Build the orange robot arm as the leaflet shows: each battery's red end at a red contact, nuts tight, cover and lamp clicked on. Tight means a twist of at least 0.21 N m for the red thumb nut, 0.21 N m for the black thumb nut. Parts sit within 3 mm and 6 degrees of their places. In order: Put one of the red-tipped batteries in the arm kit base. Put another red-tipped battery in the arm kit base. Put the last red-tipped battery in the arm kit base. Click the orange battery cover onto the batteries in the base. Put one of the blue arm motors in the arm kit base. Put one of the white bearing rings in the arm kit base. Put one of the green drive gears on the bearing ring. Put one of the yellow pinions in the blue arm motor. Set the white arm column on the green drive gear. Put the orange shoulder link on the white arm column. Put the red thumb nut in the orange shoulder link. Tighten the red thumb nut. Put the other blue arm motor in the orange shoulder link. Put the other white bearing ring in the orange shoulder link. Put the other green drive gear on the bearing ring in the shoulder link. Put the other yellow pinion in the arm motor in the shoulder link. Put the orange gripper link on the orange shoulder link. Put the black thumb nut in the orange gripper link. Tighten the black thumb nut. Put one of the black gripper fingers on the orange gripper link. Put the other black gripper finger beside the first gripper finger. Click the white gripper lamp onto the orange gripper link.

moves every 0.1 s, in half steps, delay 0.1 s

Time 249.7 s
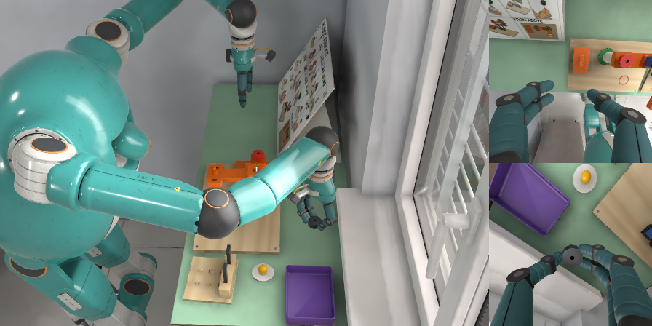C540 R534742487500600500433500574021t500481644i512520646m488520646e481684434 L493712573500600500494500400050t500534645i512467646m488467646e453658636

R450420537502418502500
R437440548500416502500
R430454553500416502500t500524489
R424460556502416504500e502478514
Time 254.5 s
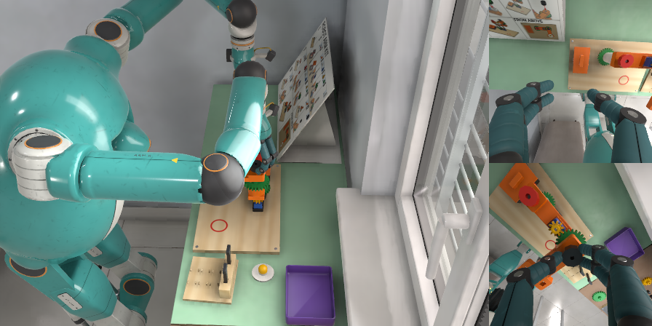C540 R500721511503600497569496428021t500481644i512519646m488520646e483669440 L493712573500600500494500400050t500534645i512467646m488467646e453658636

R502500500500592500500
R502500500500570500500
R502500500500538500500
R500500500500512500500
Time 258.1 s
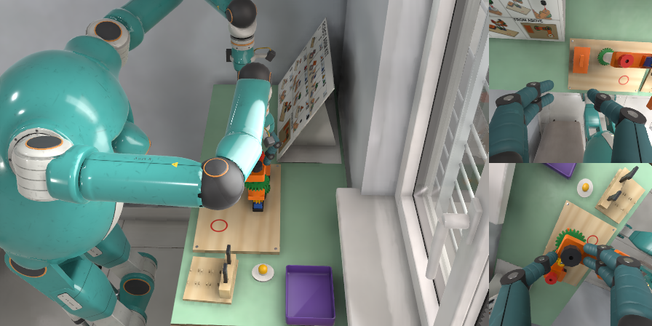C540 R500721511500600500416500446038t500472645i512527646m488527646e483671439 L493712573500600500494500400050t500534645i512467646m488467646e453658636

R500500502500410500500
R500500498500432500500
R498500498500462500500
hold
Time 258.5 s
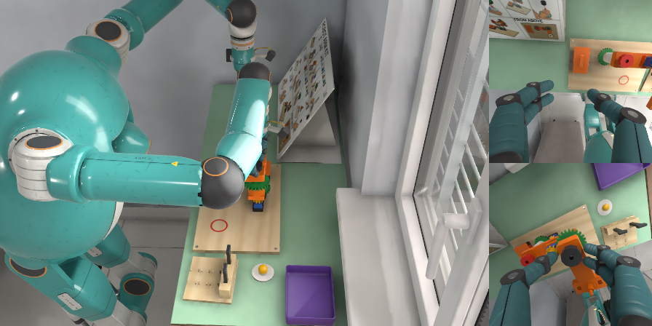C540 R500721511500600500462500408038t500472645i512527646m488527646e483670439 L493712573500600500494500400050t500534645i512467646m488467646e453658636

R500500500
hold
Rt500504500i500497500m500496500
Rt500512500i500489500m500489500
Rt500511500m500489500
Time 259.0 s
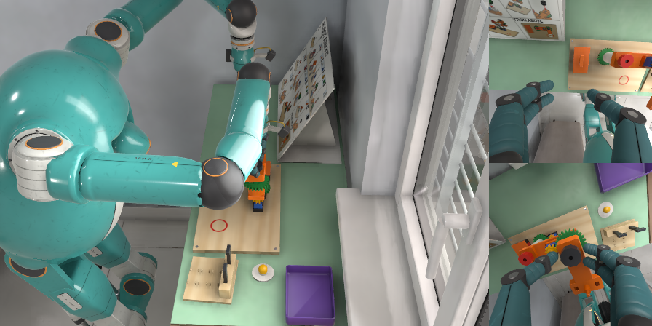C540 R500721511500600500464500407035t500474645i512526646m488525646e483671439 L493712573500600500494500400050t500534645i512467646m488467646e453658636

Rt500503499i500498500m500498500
R500500500t500511495i500495498m500494497
Rt500522489i500486494m500485493
R500500500500502500500t500527486i500481492m500480491
R500498498500514500500i500481492
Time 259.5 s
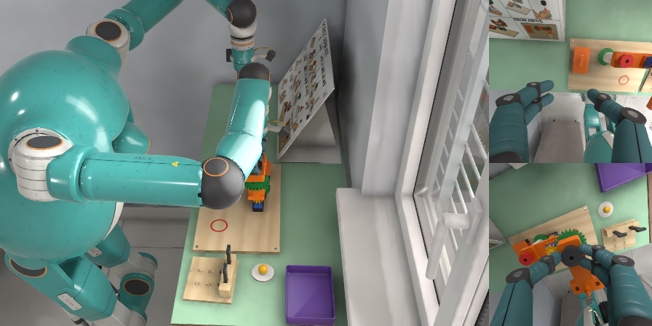C540 R500721511500600500464500407023t500480645i512520646m488519646e483671439 L493712573500600500494500400050t500534645i512467646m488467646e453658636

R500498498500532500500t500528487i500479492m500479492
R500498498500564500500
R500498498500594500500
R500498498500608500500e498494498
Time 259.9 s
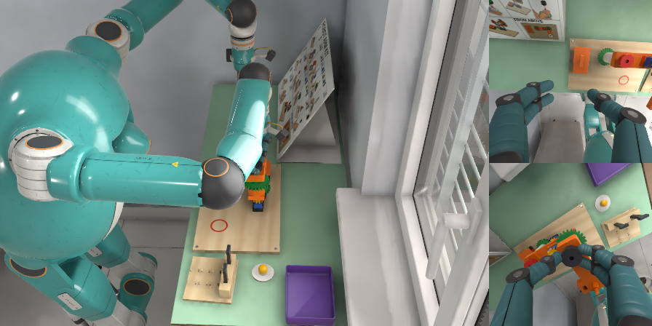C540 R500721511500600500441500419021t500481644i512519645m488519645e483671439 L493712573500600500494500400050t500534645i512467646m488467646e453658636

R500498496500612500500
R498498498500614500500
R498498498500612500500
R498498498500612500500
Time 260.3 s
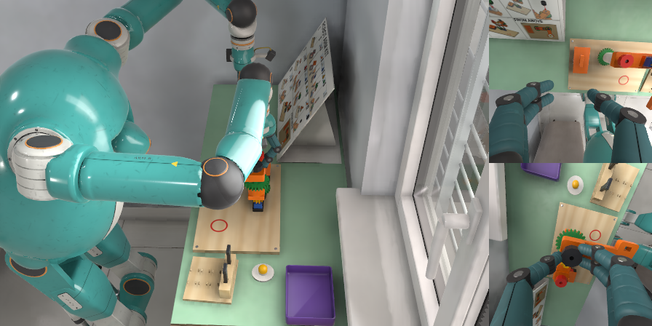C540 R501721511500600500401500487021t500481645i512519645m488519646e483671439 L493712573500600500494500400050t500534645i512467646m488467646e453658636

R498498498500612500500e500496496
R498498498500612500500
R496498498500612500500
R496498500500612500500
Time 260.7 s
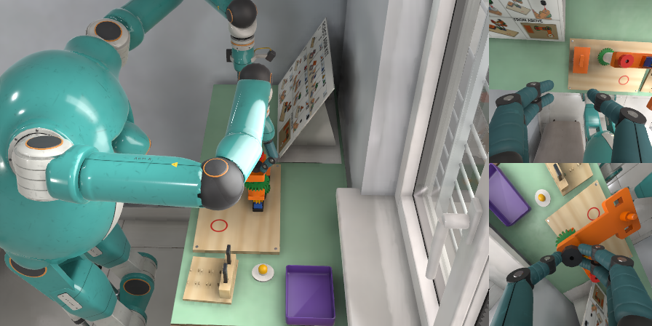C540 R500721510500600500424500565021t500481645i512519645m488519646e483671438 L493712573500600500494500400050t500534645i512467646m488467646e453658636

R498498500500612500500e498496496
R498498500500610500500
R498500500500610500500
R498500502500612500500m500478491
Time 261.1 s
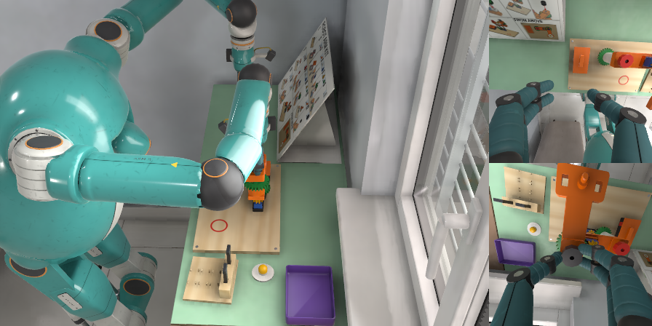C540 R500721510500600500496500600021t500481644i512519646m488519646e483670438 L493712573500600500494500400050t500534645i512467646m488467646e453658636

R498500502500612500500e500496500
R500500502500612500500
R500498502500610500500
R500498502500612500500
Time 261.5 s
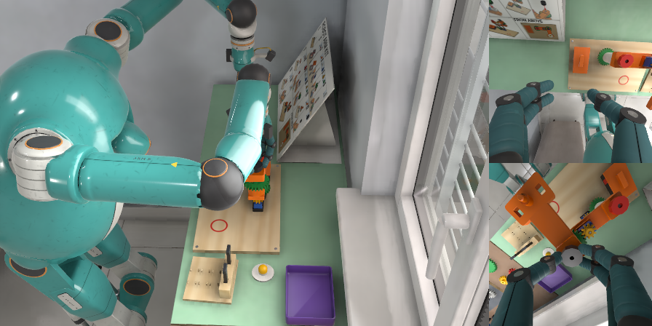C540 R500721510500600500572500570021t500481644i512519646m488519646e483670438 L493712573500600500494500400050t500534645i512467646m488467646e453658636

R500500502500610500500
R500500502500610500500e500494500
R502500502500612500500
R502500502500614500500
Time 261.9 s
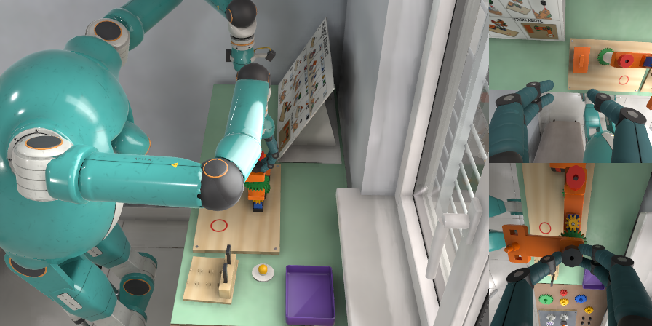C540 R500721511500600500600500495021t500481645i512519646m488519646e483670438 L493712573500600500494500400050t500534645i512467646m488467646e453658636

R502500500500612500500
R502500500500612500500
R502500500500608500500e500496498
R500500500500592500500
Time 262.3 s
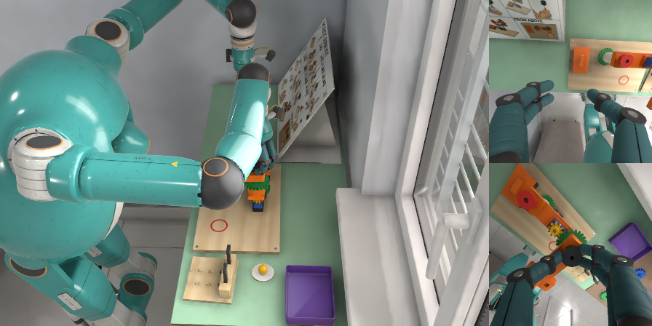C540 R500721511500600500563500423021t500481645i512519646m488519646e483671439 L493712573500600500494500400050t500534645i512467646m488467646e453658636

R500500498500572500500
R500500498500542500500
hold
hold
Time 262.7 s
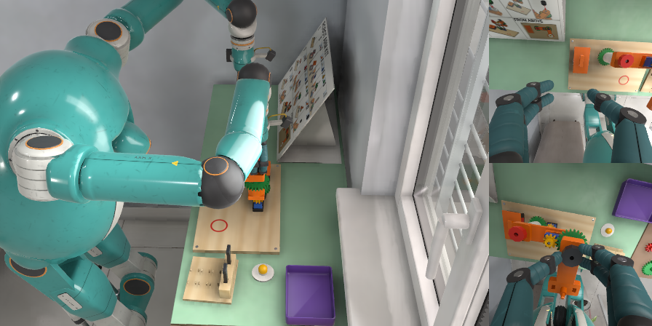C540 R500721511500600500515500401021t500481645i512519646m488519646e483670439 L493712573500600500494500400050t500534645i512467646m488467646e453658636

Rt500521491i500484494m500483494
Rt500507497i500494498m500494498
Rt500499500i500501500m500501500
Rt500498500i500502500m500502500
R500500500t500498500i500504500m500504500
Rt500497500i500504500m500504500
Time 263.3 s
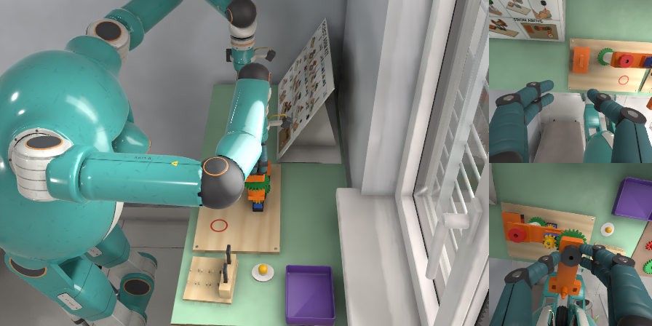C540 R500721511500600500515500401026t500478645i512521646m488521646e483670439 L493712573500600500494500400050t500534645i512467646m488467646e453658636

Rt500495500i500506500m500506500
Rt500495500
hold
Ri500501501
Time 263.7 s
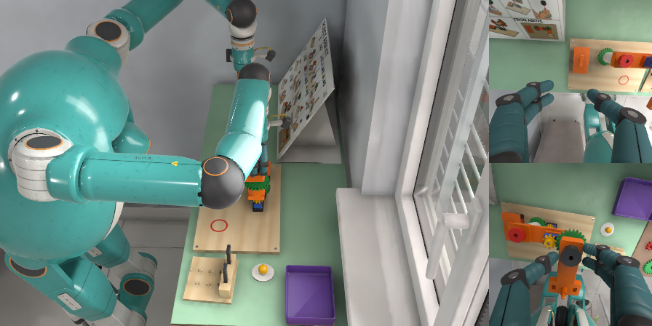C540 R500721511500600500515500401037t500473645i512527646m488526646e483670439 L493712573500600500494500400050t500534645i512467646m488467646e453658636

R500500500500498500500m500501501
R500500500500486500500
R500500500500468500500
R500500500500436500500
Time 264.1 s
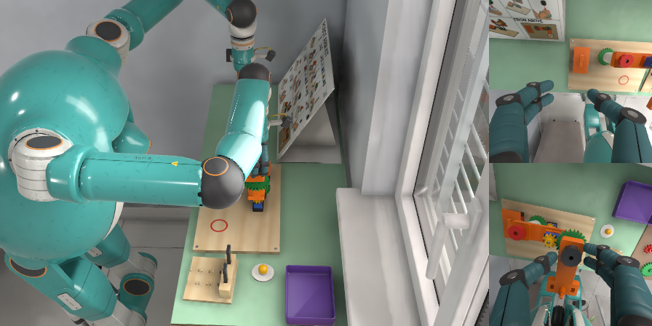C540 R500721511500600500522500402039t500472645i512527647m488528647e483670439 L493712573500600500494500400050t500534645i512467646m488467646e453658636

R500500500500406500500
R498500500500392500500
R498500498500388500500e498494498
R500500498500388500500
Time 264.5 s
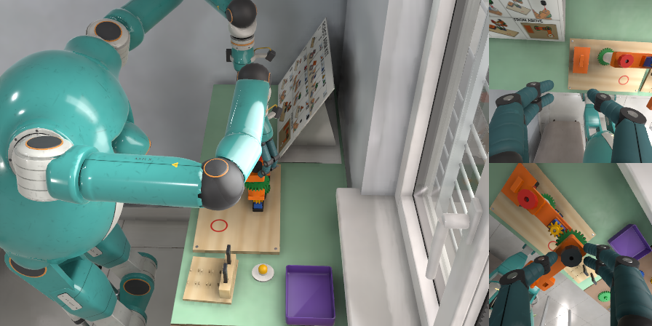C540 R500721511500600500579500439039t500472645i512527647m488528647e483671439 L493712573500600500494500400050t500534645i512467646m488467646e453658636

R500498498500390500500
R500502500500390500500
R500498500500388500500
R500498500500388500500
